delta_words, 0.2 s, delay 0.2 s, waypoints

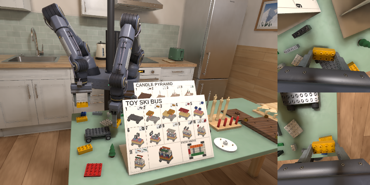R -305 413 886, 0 100 0, -95 0 -32, 62. L -88 449 768, 0 100 0, -18 0 -98, 62. Base. Camera 1298, 2 34 94, 100 -6 0

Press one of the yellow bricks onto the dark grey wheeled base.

R left 9 up 7 away 34 tipaway 0 close 10 L left 66 up 8 near 21 cw 32 close 9 B500500500
